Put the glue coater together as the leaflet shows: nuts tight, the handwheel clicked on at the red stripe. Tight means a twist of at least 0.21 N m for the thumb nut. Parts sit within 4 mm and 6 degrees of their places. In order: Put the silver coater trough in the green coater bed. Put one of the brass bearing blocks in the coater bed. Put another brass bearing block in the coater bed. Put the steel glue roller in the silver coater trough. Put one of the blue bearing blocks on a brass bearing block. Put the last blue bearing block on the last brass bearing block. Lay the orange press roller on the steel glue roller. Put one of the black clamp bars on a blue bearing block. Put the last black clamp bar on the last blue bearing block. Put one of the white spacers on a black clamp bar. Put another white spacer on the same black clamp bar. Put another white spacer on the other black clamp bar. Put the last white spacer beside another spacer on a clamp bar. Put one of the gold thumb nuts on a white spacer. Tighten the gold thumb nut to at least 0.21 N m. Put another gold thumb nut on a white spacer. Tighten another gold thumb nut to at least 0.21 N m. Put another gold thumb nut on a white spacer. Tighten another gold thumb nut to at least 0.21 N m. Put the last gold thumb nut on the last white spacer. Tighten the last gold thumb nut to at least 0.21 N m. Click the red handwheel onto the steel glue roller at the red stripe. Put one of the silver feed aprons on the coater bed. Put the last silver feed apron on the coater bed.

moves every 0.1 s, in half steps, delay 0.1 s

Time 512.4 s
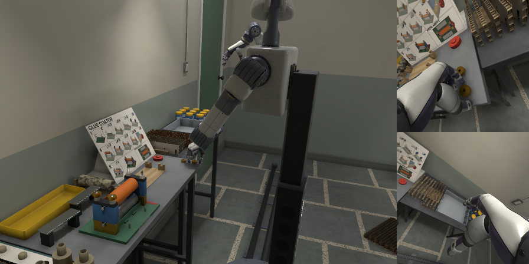C517 R551541730500600500408500540096t515488623i521606624m504606625r487607622l472604602e622557734 L501666662500600500600500497027t515482625i515424625m506456574r490460566l479461560e510603580

hold
hold
hold
L503502500i499501500
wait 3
L500500500t500487500i500512500e493496501
hold
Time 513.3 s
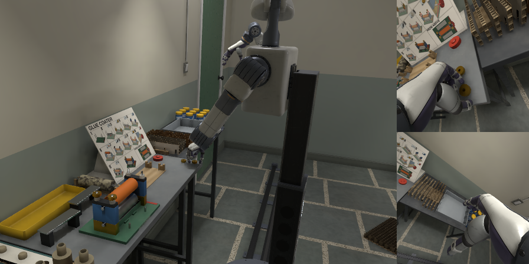C517 R551541730500600500408500540096t515488623i521606624m504606625r487607622l472604602e622557734 L501666662500600501600500497027t515482625i515424625m506456574r490460566l479461560e509603580

L497500500t500489500i501512500
Lt500495498i501507498m500500499r500500499l500500499
L500500500t501490497i502511497m500500497r500500497l500500497
Lt501486495i502514495l501500497
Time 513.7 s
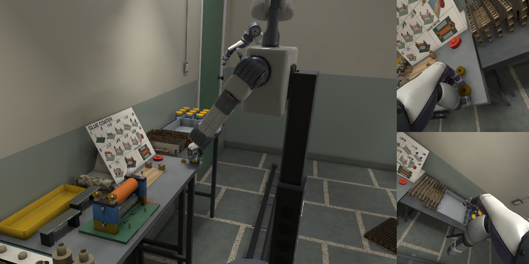C517 R551541730500600500408500540096t515488623i521606624m504606625r487607622l472604602e622557734 L501666662500600500600500497012t515472625i515433625m506456574r490460565l479461559e509603580

Li502513496m500500497r500500497
Lt502486496i502514496m500500497r500500497l501499497
Lm500500497
Lm500500497r500500497l500500498
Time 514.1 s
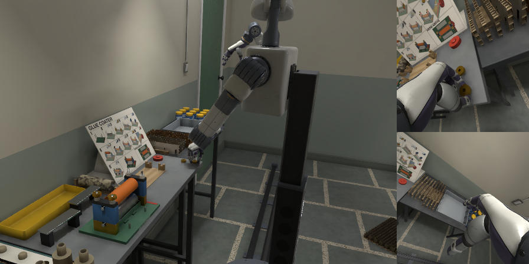C517 R551541730500600500408500540096t515488623i521606624m504606625r487607622l472604602e622557735 L501666662500600500600500497011t515471624i515434625m506456570r490460561l479460555e509603580

Lm500500497r500500497l500500498
hold
Lm500500497r499499498l500499498
hold
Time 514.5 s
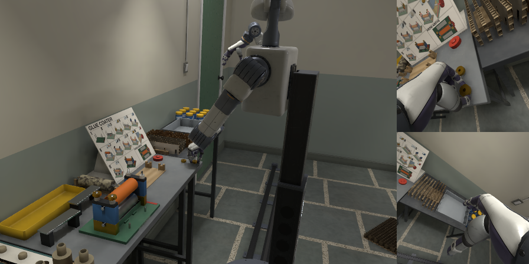C517 R551541730500600500408500540096t515488623i521606624m504606625r487607622l472604602e622557735 L501666662500600500600500497011t515472624i515434625m506456566r491460558l479460553e509603580

L500494500
L500486500500498500500m500499498r500499499l500499499
L499474499
L499464499500496500500
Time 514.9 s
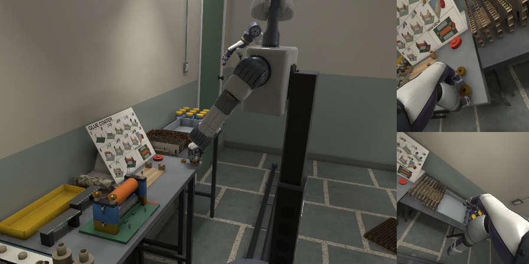C517 R551541730500600500408500540096t515488623i521606624m504606625r487607622l472604602e622557734 L501664662501600501600500497012t515472624i515434625m506455563r490459557l478459552e508602580

L496454493500494500500r500499499
L492446486500492500500
L483444472500490500500e476490481
L474448453499488501500e469490466
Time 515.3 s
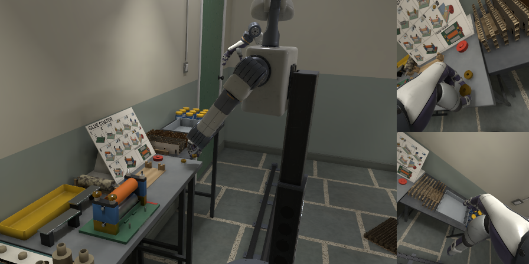C517 R551541730500600500408500540096t515488623i521606624m504606625r487607622l472604602e622557734 L500654660500600501600500502012t515472624i515434625m506455563r490458556l478458551e505601578

L463456436499488501500e468494450
L457462425499488499500e470496435
L454466419499488499500e470492429
L453468420500488500500e471488428
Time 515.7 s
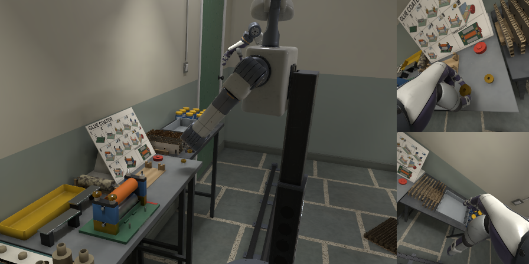C517 R551541730500600500408500540096t515488623i521606624m504606625r487607622l472604602e622557734 L492644646500600501599500511012t515472624i515434625m506455563r490458556l478458551e499600565

L451468422500490500500e474486428
L450468420497490500500e477482428
L449468419497488500500e480480428
L453470420500488500500e482478428
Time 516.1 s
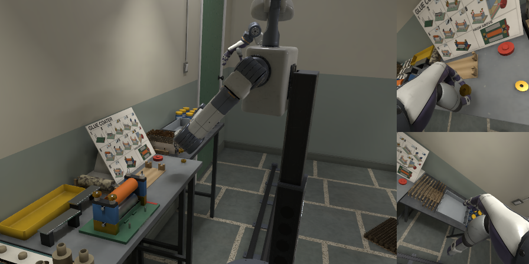C517 R551541730500600500408500540096t515488623i521606624m504606625r487607622l472604602e622557734 L481638629500600500598500518012t515472624i515434625m506455563r490458556l478458551e494596550

L451470419500488500500e485476428
L451468419500488500500e488472428
L453466420500488500500e491468431
L453466420499488501500e494466431
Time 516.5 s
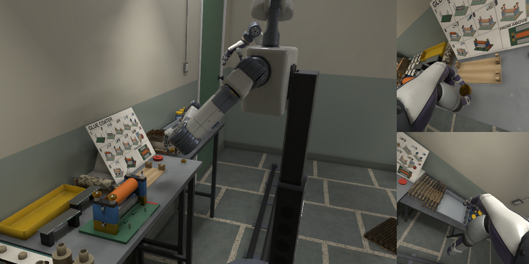C517 R551541730500600500408500540096t515488623i521606624m504606625r487607622l472604602e622557734 L471631612500600501596500527012t515472624i515434625m506455563r490458556l478458551e491590534

L453468420499488501500e497464431
L453470417499488499500e499462428
L450474415499486499500e504460429
L449478413500482500500e506458432
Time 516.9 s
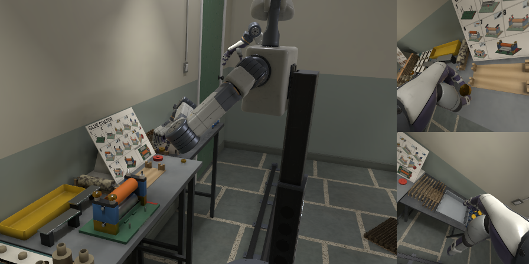C517 R551541730500600500408500540096t515488623i521606624m504606625r487607622l472604602e622558734 L461624595500600500593500535012t515472624i515434625m506455563r490458556l478458551e491582519

L449482413500480500500
L449486410500480500500
L450492412499480501500
L452496410499478501500
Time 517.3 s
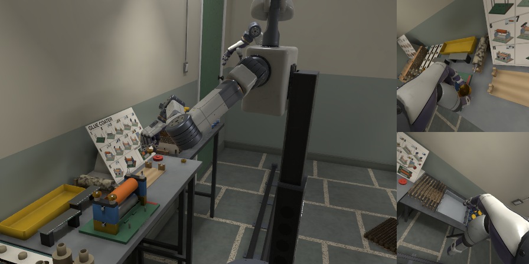C517 R551541730500600500408500540096t515488623i521606624m504606625r487607622l472604602e622557734 L450621576500600500588499548012t515472624i515434625m506455563r490458556l478458551e494574506

L456498415500480500500
L458498423500482500500e512462461
L463498433500482500500
L467496443500484500500
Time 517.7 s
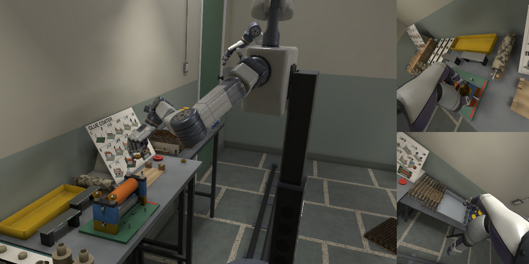C517 R551541730500600500408500540096t515488623i521606624m504606625r487607622l472604602e622557734 L441621559500600500580500560012t515472624i515434625m506455563r490458556l478458551e496567498

L476504453500488500500
L482514464499492501500
L490520479
L497520491500498500500
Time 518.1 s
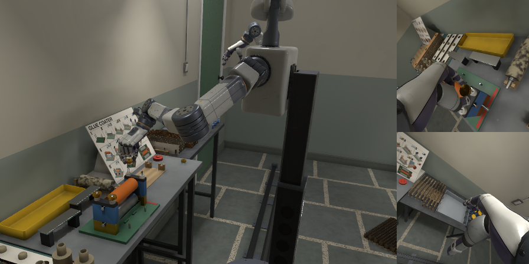C517 R551541730500600500408500540096t515488623i521606624m504606625r487607622l472604602e622557735 L436622550500600500575500567012t515472624i515434625m506455563r490458556l478458551e498565496

L501514499
Lt503486496i502513496r500499499
hold
hold
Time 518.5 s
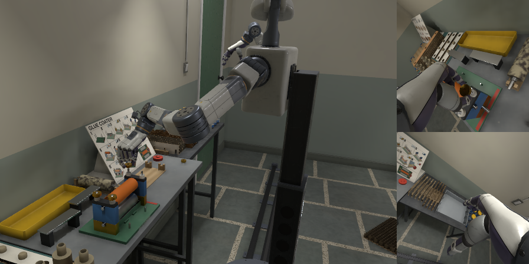C517 R551541730500600500408500540096t515488623i521606624m504606625r487607622l472604602e622557735 L436625549500600500574499567012t516471624i516434625m506455563r490457556l478458551e498566496

hold
hold
hold
L499498501
hold
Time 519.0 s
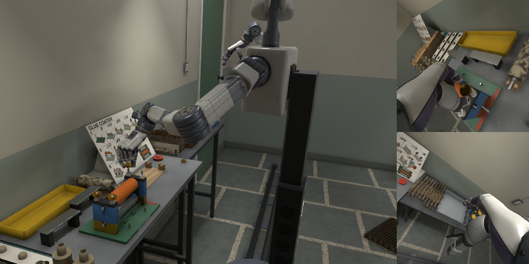C517 R551541730500600500408500540096t515488623i521606624m504606625r487607622l472604602e622557735 L436625549500600500574500567012t517472624i516434625m506455563r490457556l478458551e498566496

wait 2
L501500499t500486496i501513497
L503502497
L503504497
L503504497
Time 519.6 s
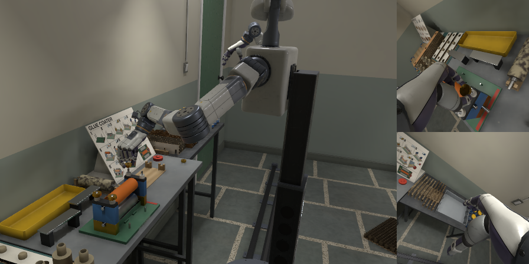C517 R551541730500600500408500540096t515488623i521606624m504606625r487607622l472604602e622557735 L436625549500600500574500567012t516471624i515434625m506455563r490457556l478458551e498566495

L501504499
L500506500
L500508500
L500506500
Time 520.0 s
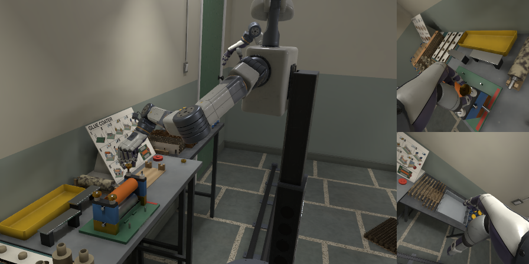C517 R551541730500600500408500540096t515488623i521606624m504606625r487607622l472604602e622557735 L436626549500600500574500567012t516471624i515434625m506455563r490457556l478458551e499566495

L501506501
L501508501
L501508499
L501506499
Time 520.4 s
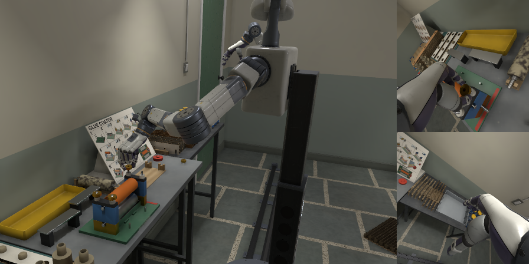C517 R551541730500600500408500540096t515488623i521606624m504606625r487607622l472604602e622557735 L436628549500600500574500567012t516471624i515434625m506455563r490457556l478458551e499567496

L501506499
L501506499
L501506499
Lt499487497i502514496
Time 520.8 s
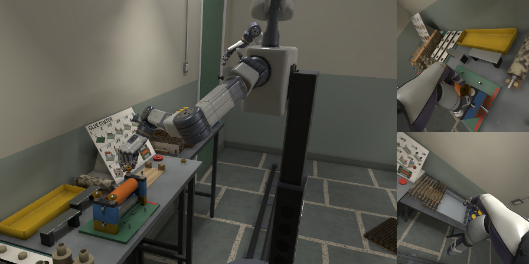C517 R551541730500600500408500540096t515488623i521606624m504606625r487607622l472604602e622557735 L436629549500600500574500567011t517471624i515434625m506455563r490457556l478458551e499567496

L501504499
L501504499
L500500500
hold
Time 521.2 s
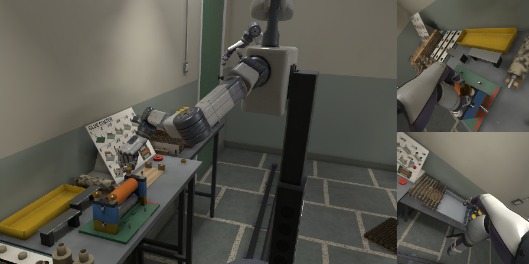C517 R551541730500600500408500540096t515488623i521606624m504606625r487607622l472604602e622557735 L436629549500600500574500567012t517471624i515434625m506455563r490457556l478458551e499567496

L501496499
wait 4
L500496500t498486496
L497496503
hold
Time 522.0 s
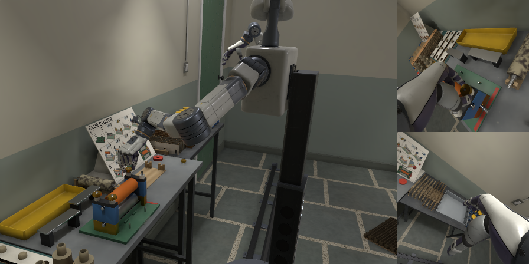C517 R551541730500600500408500540096t515488623i521606624m504606625r487607622l472604602e622557735 L436629549501600500574499567012t516471624i515434625m506455563r490457556l478458551e499568496

hold
hold
Lt501494499i501506499m500500501r500500501l500500501
Lt500504500i500496500m500500502r500501502l500501502
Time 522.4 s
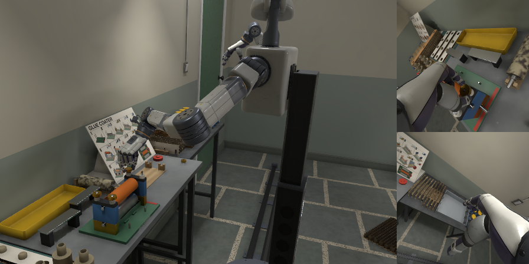C517 R551541730500600500408500540096t515488623i521606624m504606625r487607622l472604602e622557735 L436629549501600500574499567012t515471624i515434625m506455563r490457556l478458551e499568496

Lt500504500i500495500m500500503r500501502
Lm500500503r500501502l501501502
Lr500500502
Lm500500502l501500502
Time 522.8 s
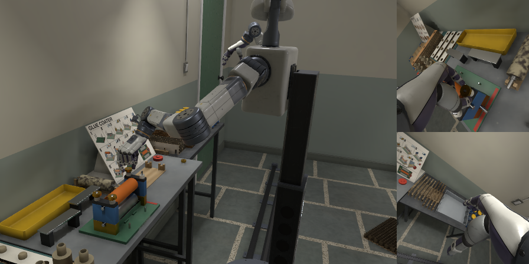C517 R551541730500600500408500540096t515488623i521606624m504606625r487607622l472604602e622557735 L436629550500600500574500567018t515475624i515429625m506455566r490458559l479460554e499567496

L500502500t500499500i500502500r500500501
Lt501495499i501506499m500500502r500500501
Lt501488498i501513498l500500501
Lt501484497i502516497r500500501
Lt498486497i502514497
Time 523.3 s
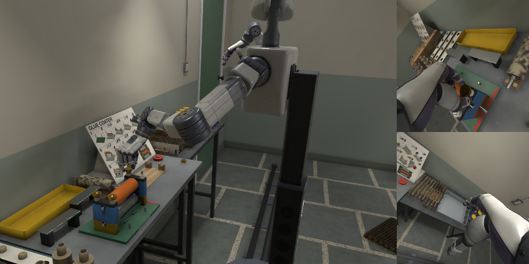C517 R551541730500600500408500540096t515488623i521606624m504606625r487607622l472604602e622557734 L436629550500600500574500567012t515471624i515433625m506456568r490458560l479460555e499568496

Lt497486497m500500501
Lt497486496i504514496
Lt497485496i505515496
Lt497484497
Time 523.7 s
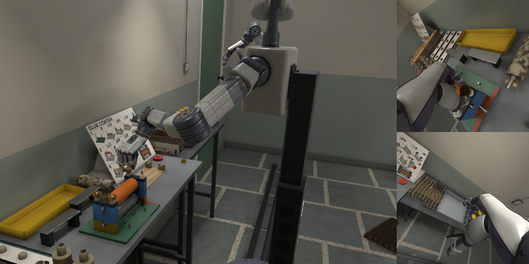C517 R551541730500600500408500540096t515488623i521606624m504606625r487607622l472604602e622557735 L436629550500600500574500567011t511471624i519434626m506456569r490458561l479460556e499568497

Lt498483497i503516496l500500501
Lt499483497i502516496r500500501
Lt500482497i501516496
Li499515496
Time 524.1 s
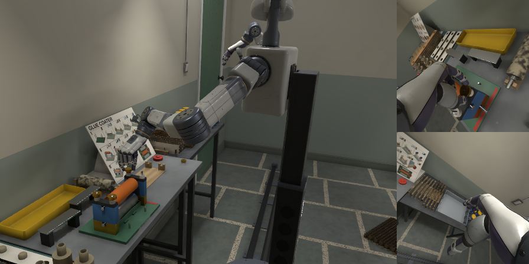C517 R551541730500600500408500540096t515488623i521606624m504606625r487607622l472604602e622557735 L436629550500600500574500567005t503467624i526438626m506456569r490458562l478460556e499568497

Lt497498500i503502500
Lt496501500i504499500
Lt497502500i504498500
Lt501504500i499495500
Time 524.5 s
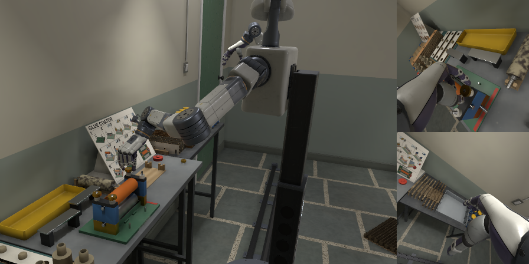C517 R551541730500600500408500540096t515488623i521606624m504606625r487607622l472604602e622557735 L436629549500600500574500567005t498467624i531438626m506456569r490458562l478460557e499568496

Lt508507500i492492500
Lt514508500i487492500
Lt514506500i486495500
L500500500t510499499i492502499
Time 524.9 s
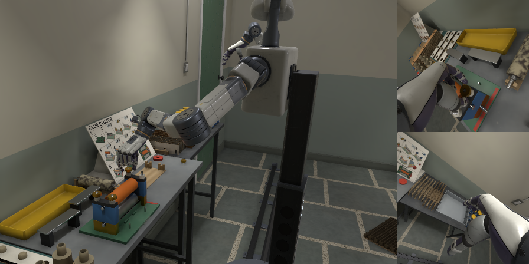C517 R551541730500600500408500540096t515488623i521606624m504606625r487607622l472604602e622557735 L436629550500600500574500567017t511475625i519429626m506456569r490458562l478460557e499568496

Lt504491498i497510498
Lt502485497i501515497
Lt498486497i502515497
hold
Lt497486497i503514496
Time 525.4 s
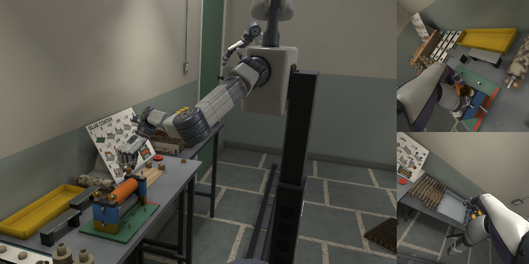C517 R551541730500600500408500540096t515488623i521606624m504606625r487607622l472604602e622557735 L436629550500600500574500567011t514471624i516434626m506456569r490458562l478460557e499568496

Li504514496
Lt497484497i504515496
Lt497483497i504515496
Lt498483497i503516496
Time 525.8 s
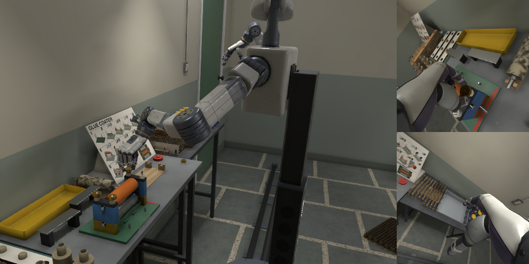C517 R551541730500600500408500540096t515488623i521606624m504606625r487607622l472604602e622557735 L436629550500600500574500567010t509470625i521435626m506456569r490458562l478460557e499568496

Lt500482497i502516496
Lt502483497i500516495
Lt497497500i503503500
Lt496500500i503500500
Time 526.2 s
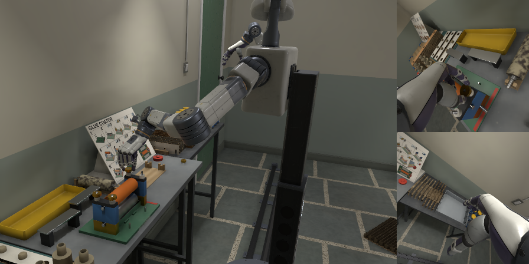C517 R551541730500600500408500540096t515488623i521606624m504606625r487607622l472604602e622557735 L436629550500600500574500567004t502466624i528439626m506456569r490458562l478460557e499568496

Lt496501500i504498500
Lt499503500i501497500
Lt505506500i495494500
Lt512508500i488492500
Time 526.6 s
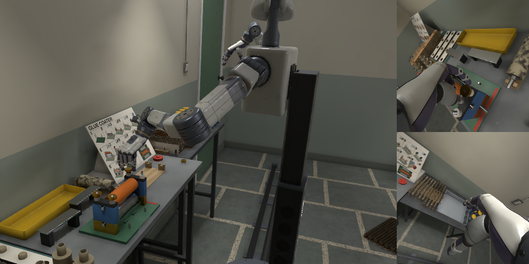C517 R551541730500600500408500540096t515488623i521606624m504606625r487607622l472604602e622557734 L436629549500600500574500567007t498468625i531436626m506456569r490458562l478460557e499568496

Lt515507500i485494500
Lt511502499i489499499
Lt506494498i495506498
Lt503487497i500513497
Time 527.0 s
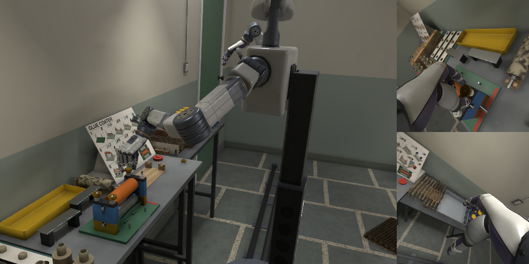C517 R551541730500600500408500540096t515488623i521606624m504606625r487607622l472604602e622557735 L436629549500600500574500567016t514474624i515430625m506456569r490458562l478460557e499568496

Lt502485497i502515497
Lt498486497i502514497m500500501
Li503514497
Lt498486496i504514496
Lt497485497i504515496
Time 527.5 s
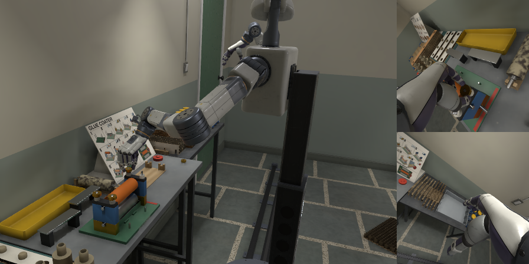C517 R551541730500600500408500540096t515488623i521606624m504606625r487607622l472604602e622557735 L436629549500600500574500567011t512471624i517434625m506456570r490458562l478460557e499568496

Lt497484497i504515496
Lt498483497i503516496
Lt499482497i502516496
Li500516496
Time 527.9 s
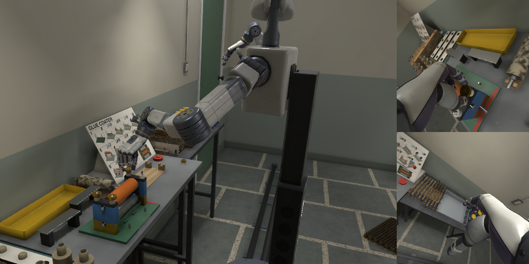C517 R551541730500600500408500540096t515488623i521606624m504606625r487607622l472604602e622557735 L436629550500600500574500567008t505469624i524436626m506456570r490458562l478460557e499568496

Lt503483498i499516496
Lt497498500i504502500
Lt496501500i505499500
Lt497502500i503497500
